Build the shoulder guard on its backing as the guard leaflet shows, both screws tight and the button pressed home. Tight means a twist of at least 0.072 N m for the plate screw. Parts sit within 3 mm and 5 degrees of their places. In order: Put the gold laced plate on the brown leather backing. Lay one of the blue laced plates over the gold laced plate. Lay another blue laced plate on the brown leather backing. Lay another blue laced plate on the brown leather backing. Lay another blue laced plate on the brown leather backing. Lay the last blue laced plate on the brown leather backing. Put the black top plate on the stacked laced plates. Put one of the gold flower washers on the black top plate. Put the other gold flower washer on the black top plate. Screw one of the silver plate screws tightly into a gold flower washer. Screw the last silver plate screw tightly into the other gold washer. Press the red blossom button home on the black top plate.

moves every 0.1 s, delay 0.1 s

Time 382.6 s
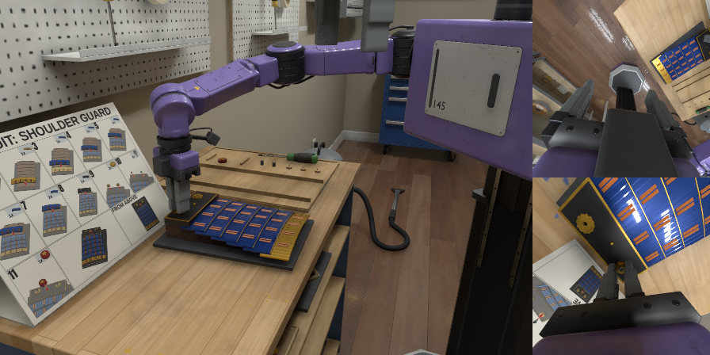C522 R457601456500600501576501436016e514531516 L526512379500600499464500593094e610456381

R500499500500462500500
R500499500500462501500
R501500500500462501500
R501500500500463501500
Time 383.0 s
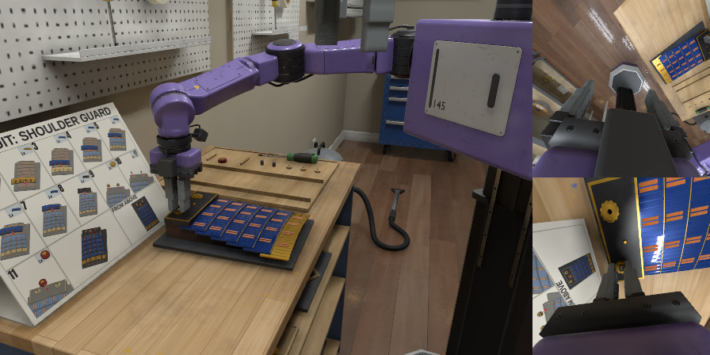C522 R457601456499600501597501476016e514529516 L526512379500600499464500593094e610456381

R500500500500463500500
R500500500501463500500
R500500500501462500500
R500500499500462500500
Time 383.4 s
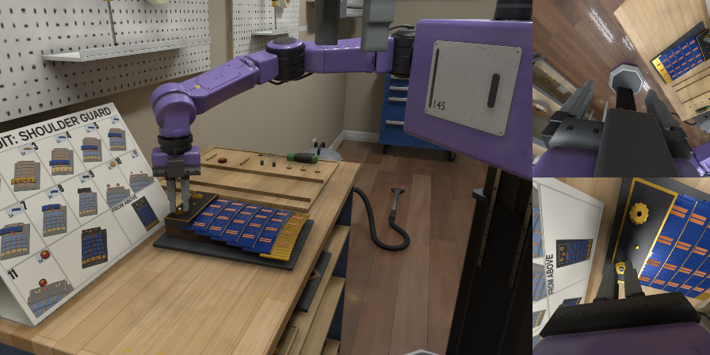C522 R457601456498600501598501521016e514528516 L526512380500600499464500593094e610456381

R500500500500462500500
R500500500500463500500
R500500500500463501500
R500499500500463501500
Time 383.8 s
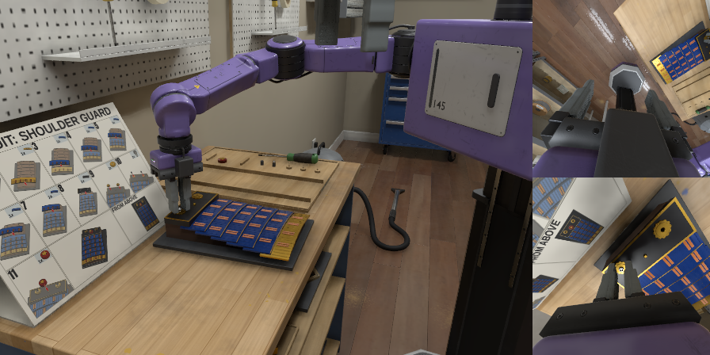C522 R457601456498600500577501563016e514527516 L526512379500600499464500593094e610456381

R500499500500462501500
R500499500500462500500
R500500500500462500500
R500500500500463500500
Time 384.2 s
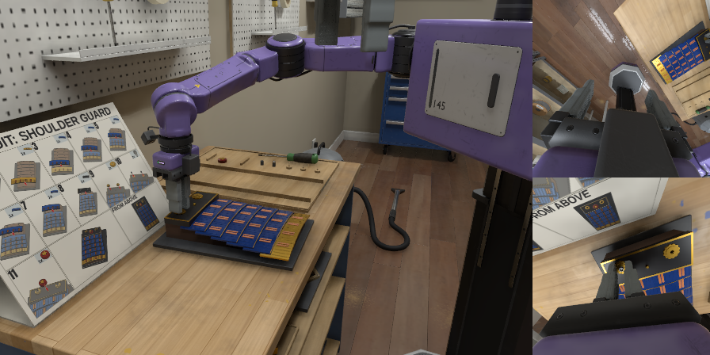C522 R457601456497600499541502591016e514526516 L526512379500600499464500593094e610456381

R501500500500463500500
R501500500500463500500
R500500500500462501500
R500500500500462501500
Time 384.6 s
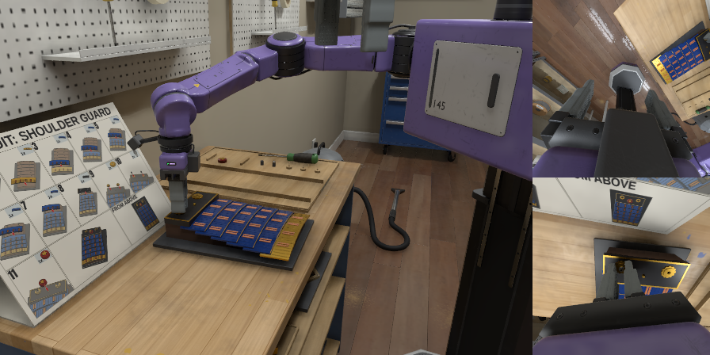C522 R457601456498600498496502600016e514526516 L526512379500600499464500593094e610456381

R500500500500462501500
R500500500501463500500
R500500500501463500500
R500499499500470500500
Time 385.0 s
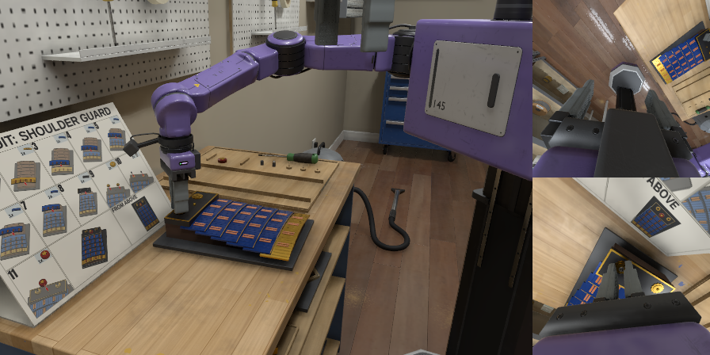C522 R457601457498600498451501587016e514525516 L526512379500600499464500593094e610456381

R500499500500482500500
R500500500
hold
R500500500500500500500
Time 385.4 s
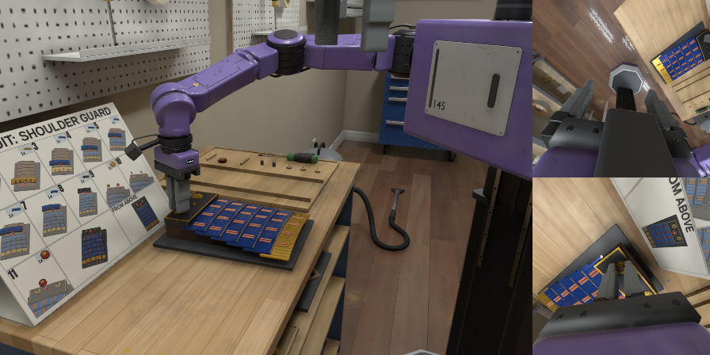C522 R457601456499600498429501571016e514524515 L526512379500600499464500593094e610456381

hold
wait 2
R500500501500500500496
hold
R500500500500500500497
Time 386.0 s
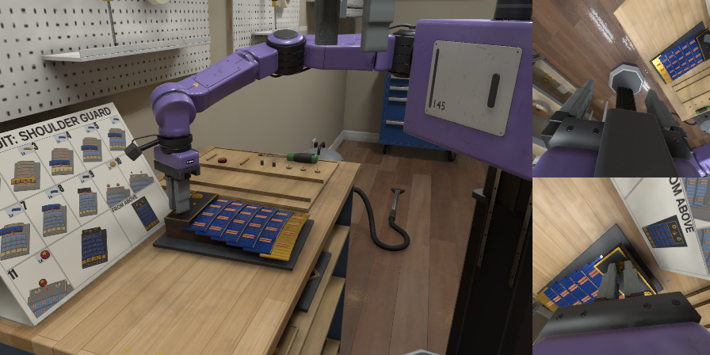C522 R457601456499600498429501571012e514524515 L526512379500600499464500593094e610456381

hold
R500500500500500500497
hold
hold
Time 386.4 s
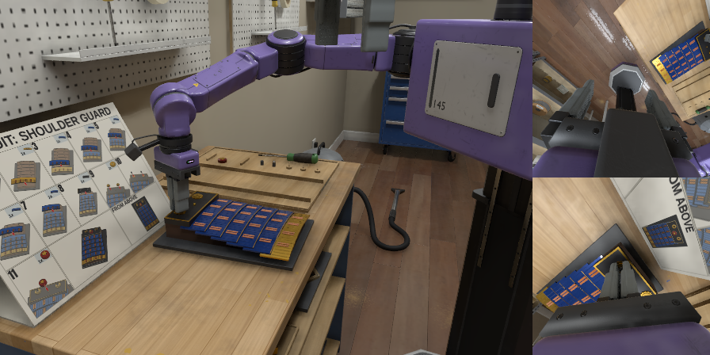C522 R457601456499600498429501571008e514525515 L526512379500600499464500593094e610456381

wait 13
R500500500500509500500
R500500500500525500500
R500500500500539500500
R500500500500547500500
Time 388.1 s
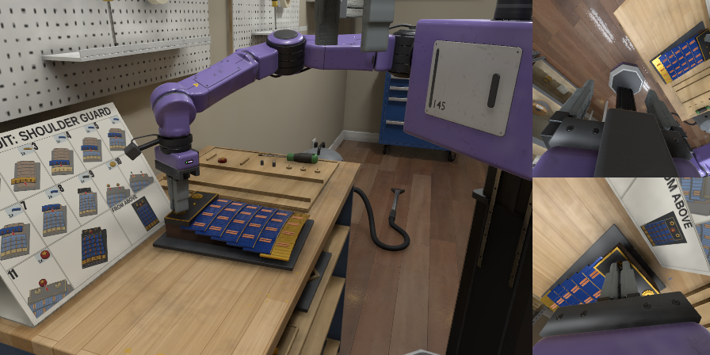C522 R457601456499600498437501578008e514525515 L526512379500600499464500593094e610456381

R500500500499548500500
R500500500499549500500
R500500500499548500500
R500500500500549499500
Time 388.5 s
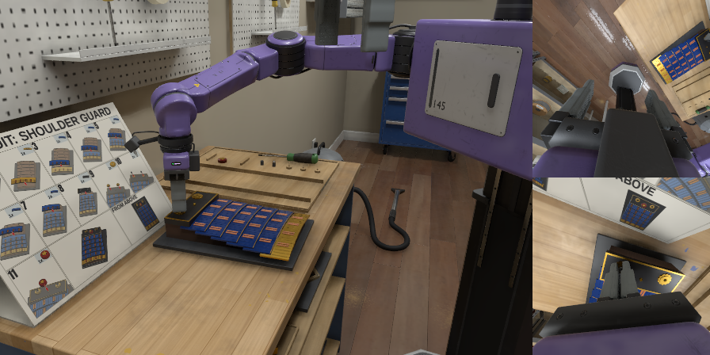C522 R457601456498600498483501598008e514525516 L526512379500600499464500593094e610456381

R500500500500548499500
R500500500500549499500
R500500500500548500500
R500500500500548500500
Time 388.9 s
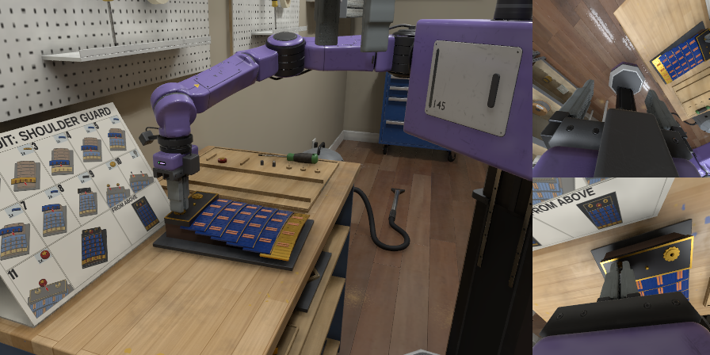C522 R457601456498600499548502588008e514526515 L526512379500600499464500593094e610456381

R500500500500548500500
R500500500500549500500
R500500500499549500500
R500500500499548500500
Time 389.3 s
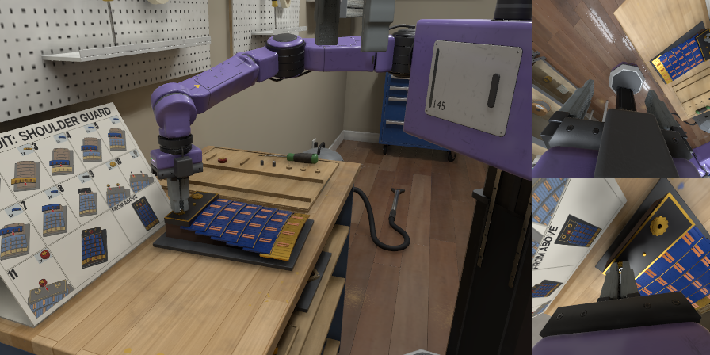C522 R457601456498600501589502545008e514527515 L526512379500600499464500593094e610456381

R500500500499548500500
R500500500500548499500
R500500500500549499500
R500500500500549499500
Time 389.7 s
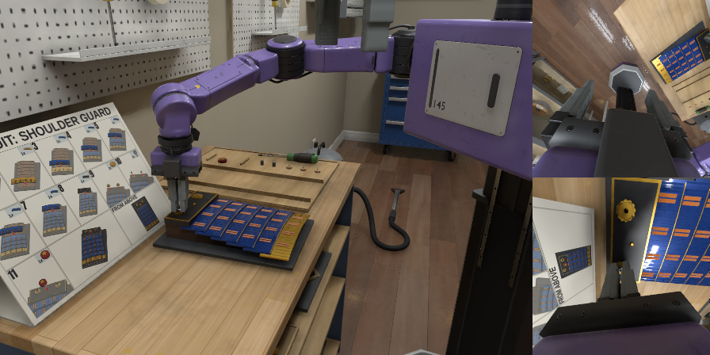C522 R457601456499600501599502488008e514528516 L526512379500600499464500593094e610456381

R500500500500549500500
R500500500499539500500
R500500500499523500500
hold
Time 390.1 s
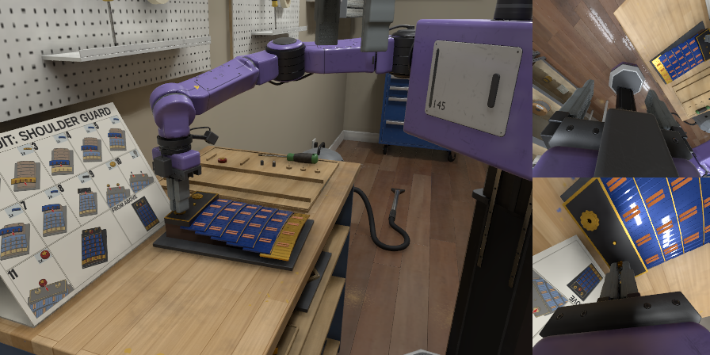C522 R457601456500600501576501435008e514529515 L526512379500600499464500593094e610456381

R500500500500502500500
hold
hold
hold
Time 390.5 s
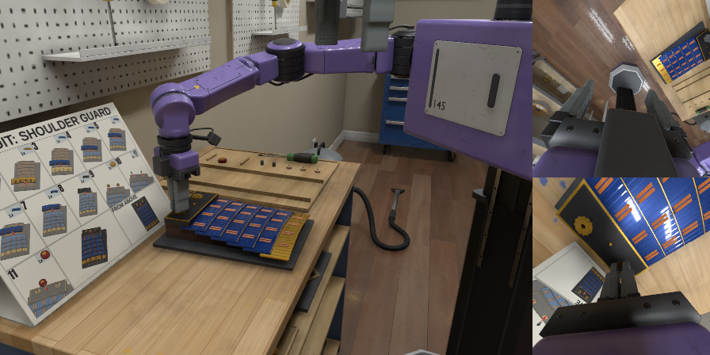C522 R457601456500600501571501429008e514529516 L526512379500600499464500593094e610456381

R500500500500500500507
hold
hold
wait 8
R500500500500493500500
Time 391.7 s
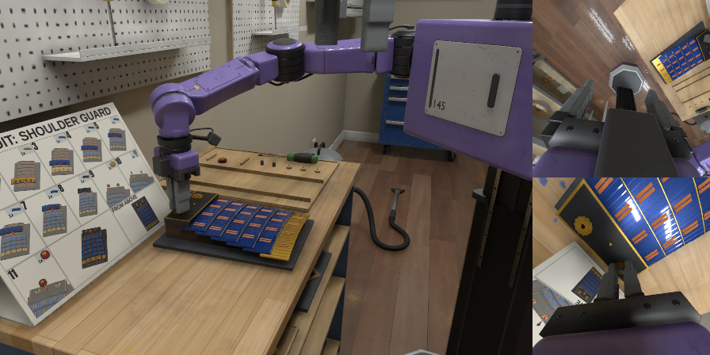C522 R457601456500600501571501429015e514529516 L526512379500600499464500593094e610456381

R500500500500481500500
R500500500500469500500
R500499500500464500500
R500499500500462500500
